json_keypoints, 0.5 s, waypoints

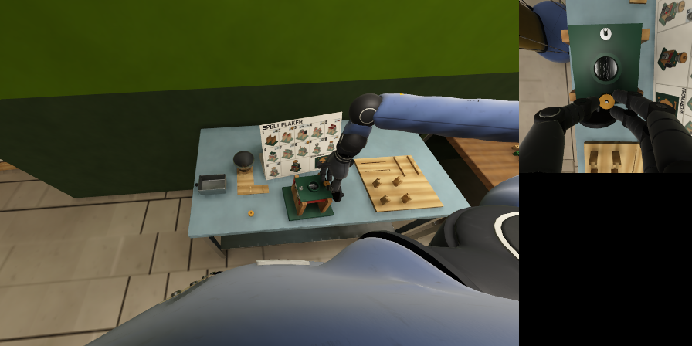R 467 -389 177, 1 0 -100, 99 -16 1, 18, tips 0 -21 176, 15 21 178, -15 19 178. Base. Camera 123 -24 886, 53 -11 -84, -20 -98 0
{"arm": {"points": [466.2, -388.3, 296.9, 448.0, -385.8, 176.8, 485.9, -391.8, 177.0], "thumb": [0.0, -20.9, 176.4], "index": [15.2, 21.0, 178.3], "middle": [-15.2, 19.0, 178.1]}, "base": [0.0, 0.0, 0.000]}

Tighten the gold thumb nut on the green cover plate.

{"arm": {"points": [466.7, -390.4, 300.1, 448.7, -398.9, 180.0, 485.8, -381.8, 180.1], "thumb": [0.0, -22.3, 176.4], "index": [15.2, 20.8, 178.3], "middle": [-15.2, 20.7, 177.6]}, "base": [0.1, 0.0, 0.000]}
